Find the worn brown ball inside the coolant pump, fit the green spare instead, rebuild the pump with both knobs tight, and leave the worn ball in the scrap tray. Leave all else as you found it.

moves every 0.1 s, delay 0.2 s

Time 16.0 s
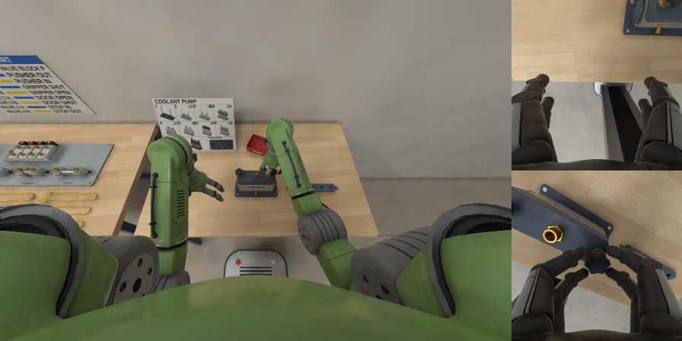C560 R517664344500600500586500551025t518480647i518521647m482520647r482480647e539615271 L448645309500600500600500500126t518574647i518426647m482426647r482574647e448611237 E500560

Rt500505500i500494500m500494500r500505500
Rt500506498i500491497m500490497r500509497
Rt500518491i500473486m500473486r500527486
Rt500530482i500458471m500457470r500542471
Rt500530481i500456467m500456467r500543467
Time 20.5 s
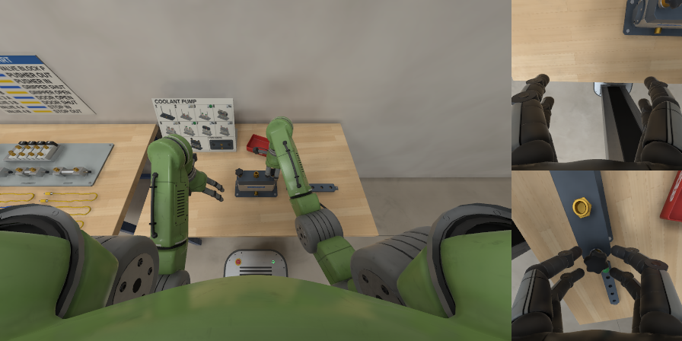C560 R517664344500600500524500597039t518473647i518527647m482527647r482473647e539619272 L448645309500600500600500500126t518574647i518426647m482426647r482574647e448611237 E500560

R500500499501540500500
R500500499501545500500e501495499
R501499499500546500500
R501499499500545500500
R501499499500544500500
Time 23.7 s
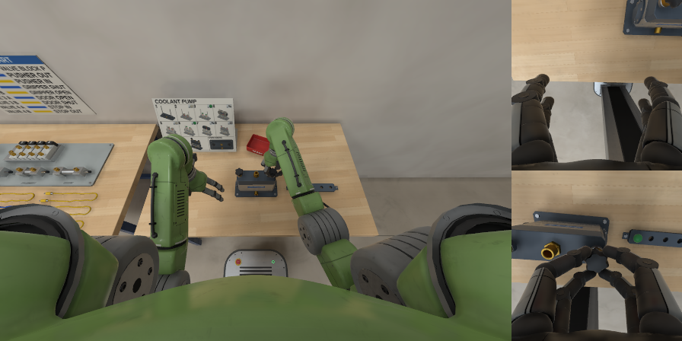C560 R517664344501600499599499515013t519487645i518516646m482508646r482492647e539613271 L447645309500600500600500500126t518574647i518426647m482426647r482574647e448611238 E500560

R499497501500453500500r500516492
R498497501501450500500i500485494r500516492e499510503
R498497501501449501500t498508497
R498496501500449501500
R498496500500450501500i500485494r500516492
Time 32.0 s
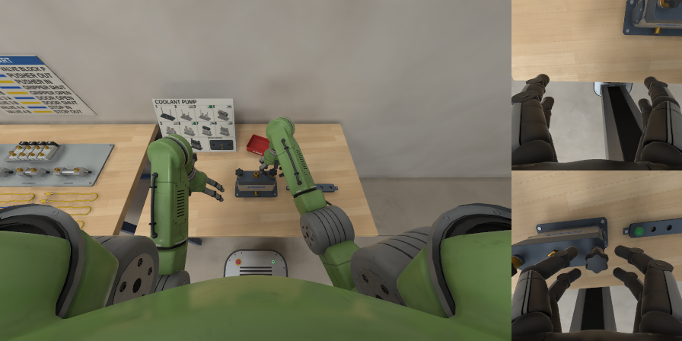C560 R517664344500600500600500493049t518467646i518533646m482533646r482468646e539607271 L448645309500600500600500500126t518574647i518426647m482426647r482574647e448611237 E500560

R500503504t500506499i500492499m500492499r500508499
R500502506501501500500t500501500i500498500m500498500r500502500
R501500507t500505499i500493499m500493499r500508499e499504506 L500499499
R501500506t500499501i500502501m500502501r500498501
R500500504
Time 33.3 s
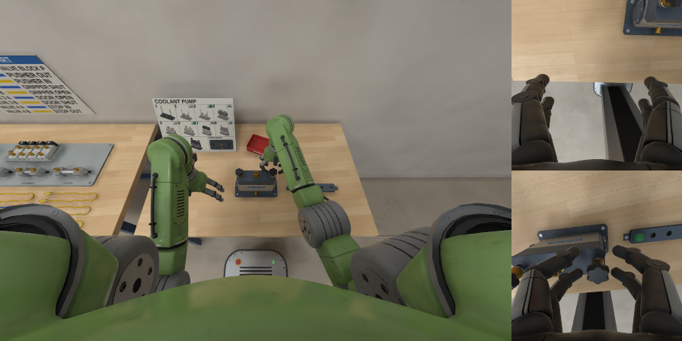C560 R517664348500600500600500492043t518470647i518530647m482529647r482470647e539608274 L447645309500600500600500500126t518574647i518426647m482426647r482574647e448611237 E500560

hold
hold
hold
R502499499t500503499i500497499m500496499r500504499
Rt500509498i500488497m500488497r500512497
Rt500505500i500495500m500495500r500505500
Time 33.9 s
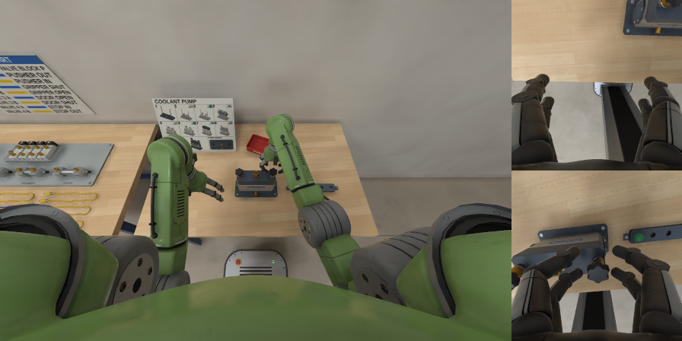C560 R517664348500600500600500492043t518470647i518530647m482529647r482470647e538607274 L447645309500600500600500500126t518574647i518426647m482426647r482574647e448611237 E500560

Rt500504501i500497501m500497501r500503501
Rt500503501i500498502m500502501r500498501
Rt500505500i500496500r500498500
Rt500506498i500491497m500490497r500510497
Rt500516493i500477490m500473490r500527490
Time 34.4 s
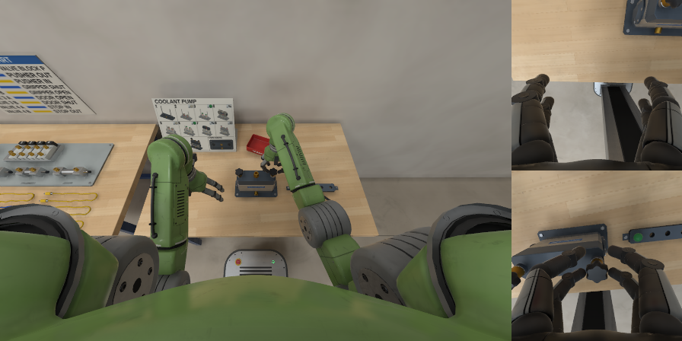C560 R517664348500600500600500492028t518478647i518522647m482525647r482475647e539607274 L447645309500600500600500500126t518574647i518426647m482426647r482574647e448611237 E500560

Rt500523489i500467483m500461482r500538483
Ri500474486r500537482
Rt500489505i500515507m500496500r500504500
Rr500505501
Rm500495500
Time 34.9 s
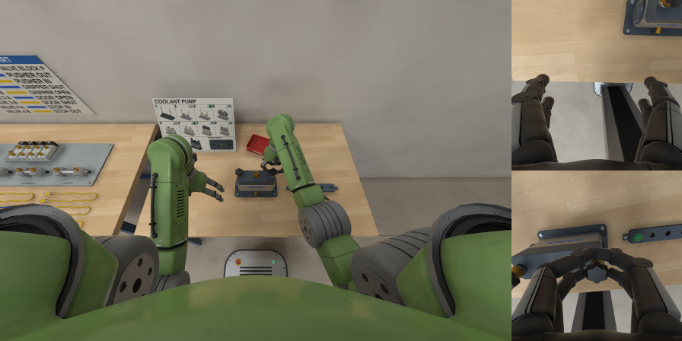C560 R517664348500600500600500492000t518492641i518503639m482522646r482477646e539607274 L447645309500600500600500500126t518574647i518426647m482426647r482574647e448611237 E500560

Rm500493500r500507500
Ri500503501m500492499r500508499
Rm500491498r500509498
Rm500490498r500510498
Rm500489497
Rm500488497r500511497
R500501498500496500500m500487497r500512497
R499501498500491500500m500486496r500513496
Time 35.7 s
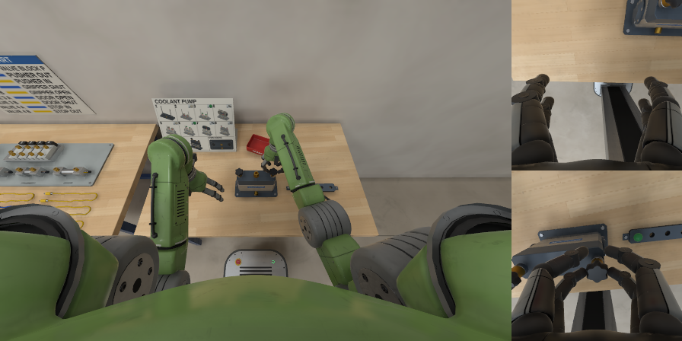C560 R517663348500600500600500492021t518482646i518519647m482524648r482477648e539607274 L447645309500600500600500500126t518574647i518426647m482426647r482574647e448611237 E500560

R498501498500486500500m500486496r500514496
R497501498500481500500m500485496
R496501497500475500500m500484495r500515495
R496501497500471500500m500483495
R496501497500469500500m500483494r500516495
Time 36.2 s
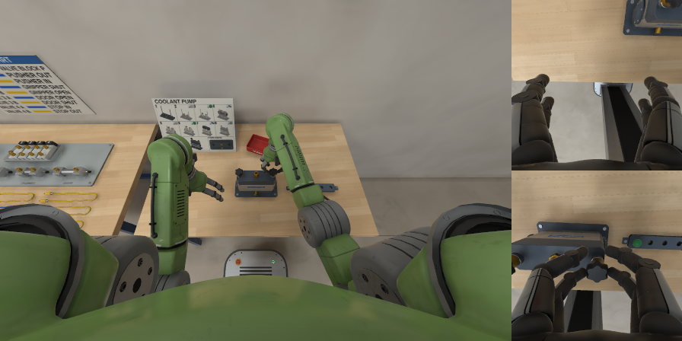C560 R516663348500600500599500511021t518482646i518519647m482523648r482477648e538608274 L447645309500600500600500500126t518574647i518426647m482426647r482574647e448611237 E500560

R496500496500467500500m500482494r500517495
R496501496500467501500m500481494
R497501495500467501500m500480493r500518494e500510498
R497501495501467500500r500519494
R497501495500467500500m500479492r500519493
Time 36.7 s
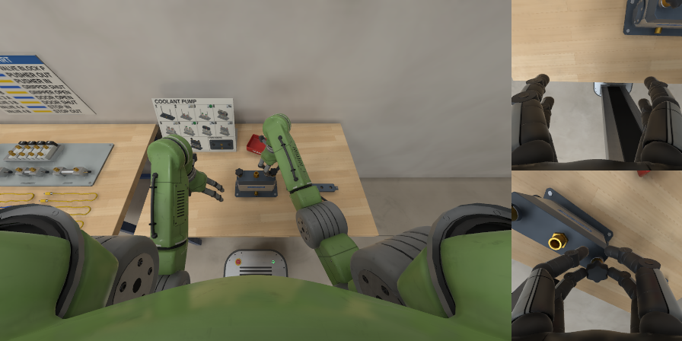C560 R514663347500600500578500563021t518482646i518519647m482523648r482477648e538610274 L447645309500600500600500500126t518574647i518426647m482426647r482574647e448611237 E500560

R498501495500467500500m500479492r500520493
R499501495500468500500m500478492r500521493
R500500494500468500500m500478492
R500500494500467500500m500477492r500522492
R501501494500467500500m500476491r500523491
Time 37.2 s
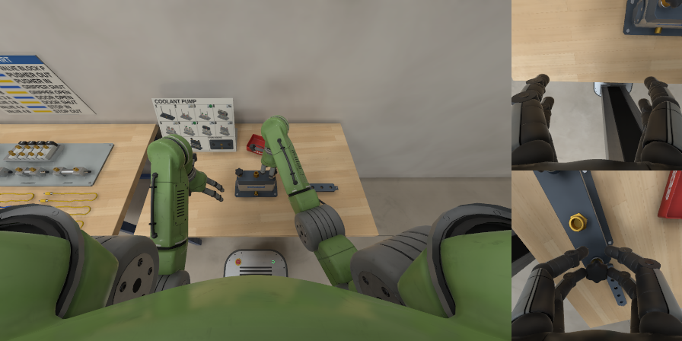C560 R513663345500600500528500596021t518482646i518519647m482523647r482477647e537613273 L447645309500600500600500500126t518574647i518426647m482426647r482574647e448611237 E500560

R502501494500468500500r500524491
R502501494500468500500m500475491
R503501494500467500500m500475490r500525491e501509498
R504501495499467500500m500474490r500525490
R504501495499467500500m500473490r500526490
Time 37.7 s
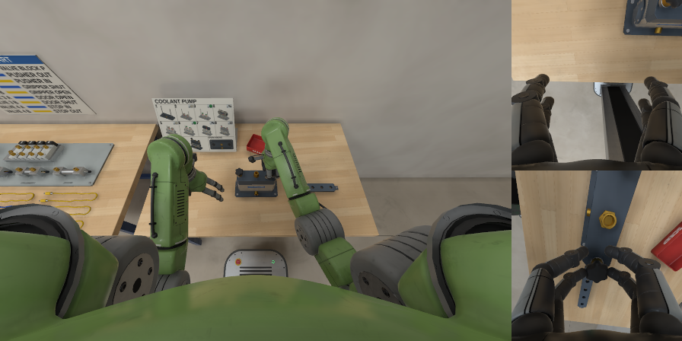C560 R513663343500600500470500595021t518482646i518519647m482523647r482477647e538616271 L448645309500600500600500500126t518574647i518426647m482426647r482574647e448611237 E500560

R504501495500468500500r500527490
R505501496500468500500m500472489r500527489
R505500496500467500500r500528489
R505500496499467500500m500471489r500529489
R506500497499468500500m500471488r500529488
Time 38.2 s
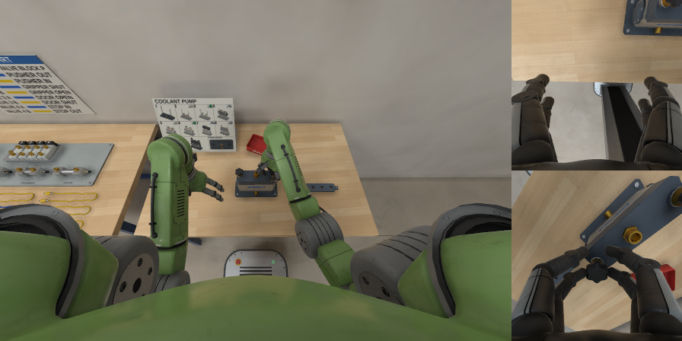C560 R514663340500600500421500561021t518482646i518519647m482523647r482477647e539620270 L447645309500600500600500500126t518574647i518426647m482426647r482574647e448611237 E500560

R506500498500468500500m500470488r500530488
R506500498500468500500
R506500499500468500500m500469487r500531487e502499499
R506500500500468500500r500531487
R506500500500468500500m500468486r500532487
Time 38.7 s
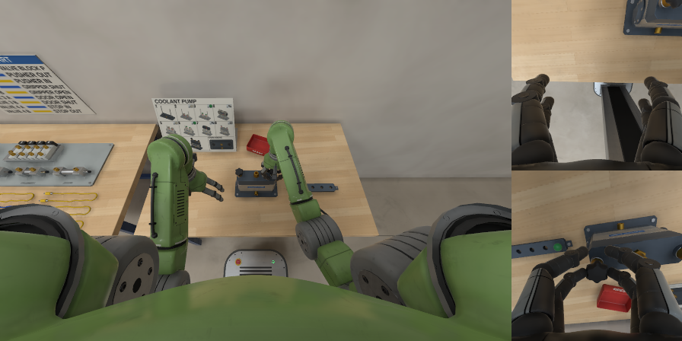C560 R517663339500600500400500505021t518482646i518519647m482523647r482477647e540622269 L448645309500600500600500500126t518574647i518426647m482426647r482574647e448611237 E500560

R506500501500468500500m500467486r500532486e501500501
R505500501500468500500r500533486
R505499501500468500500m500466485
R505499502500467500500m500465484r500534485e500498502
R504499503500467499500
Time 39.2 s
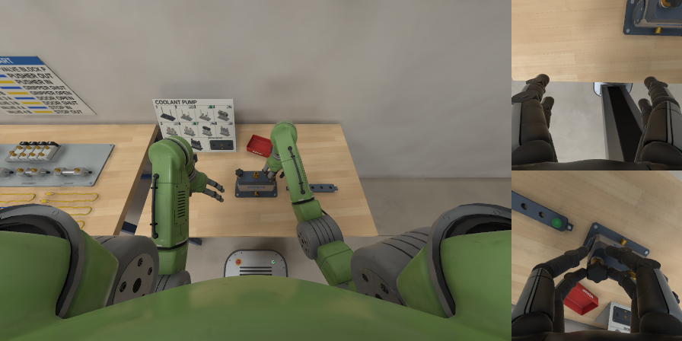C560 R520665340500600499414499448021t518482646i518519647m482523647r482478647e540623269 L448647309500600500600500500126t518574647i518426647m482426647r482574647e448612237 E500560

R503499502501468499500m500464484
R503499503501468500500m500464483r500535484e500499502
R502499503500468500500m500464483
R501499503500467500500m500463482r500536483
R501500504500467500500r500537483
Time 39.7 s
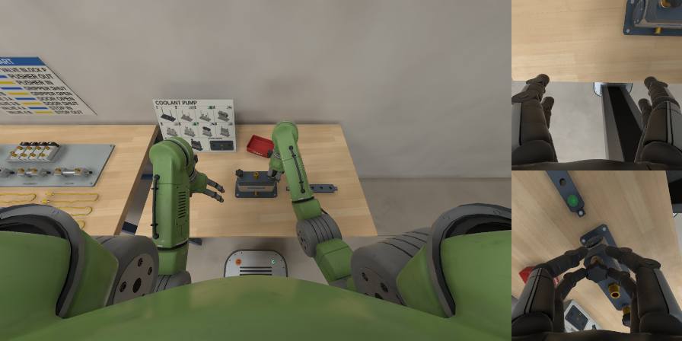C560 R521666342501600500459500409021t518482646i518519647m482522647r482477647e540624270 L447648309500600500600500500126t518574647i518426647m482426647r482574647e448613237 E500560

R501500504500468501500m500463482e500501504
R500500503500470500500r500538482
R500500502500474500500
R499500501500478500500m500462481r500538481e500499501
R500500500500483500500
